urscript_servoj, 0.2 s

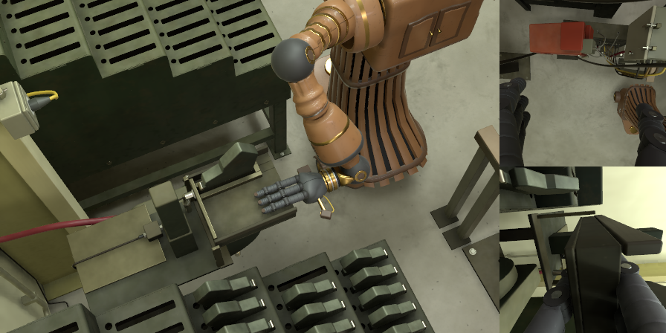R joints -38 138 117 52 -106 148, 453 -624 1122, 0 -100 -2, 0 -2 100, 27, tips 0 -12 155, 23 33 158, 0 33 158, -23 32 158. L joints 21 115 72 -70 108 -107, 359 688 1292, 18 0 -98, 0 -100 0, 126, tips 0 76 145, 23 -74 147, 0 -74 147, -23 -74 147. Torso joints 692. Camera 1061 -843 2698, -41 12 -90, 38 92 -5
servoj([-0.6595, 2.4118, 2.0376, 0.9116, -1.8560, 2.5909]) # right
rq_move(200) # right
set_thumb([0.000, -0.012, 0.155]) # right
set_index([0.023, 0.033, 0.158]) # right
set_middle([0.000, 0.033, 0.158]) # right
set_ring([-0.023, 0.032, 0.158]) # right
servoj([0.3733, 1.9985, 1.2546, -1.2234, 1.8875, -1.8745]) # left
rq_move(0) # left
set_thumb([0.000, 0.076, 0.145]) # left
set_index([0.023, -0.074, 0.147]) # left
set_middle([0.000, -0.074, 0.147]) # left
set_ring([-0.023, -0.074, 0.147]) # left
set_torso([0.692])

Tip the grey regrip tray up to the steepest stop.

servoj([-0.6755, 2.4128, 2.0327, 0.8997, -1.8722, 2.5977]) # right
rq_move(232) # right
set_thumb([0.000, 0.041, 0.129]) # right
set_index([0.023, 0.008, 0.156]) # right
set_middle([0.000, 0.005, 0.154]) # right
set_ring([-0.023, 0.007, 0.155]) # right
servoj([0.3720, 2.0008, 1.2556, -1.2208, 1.8865, -1.8734]) # left
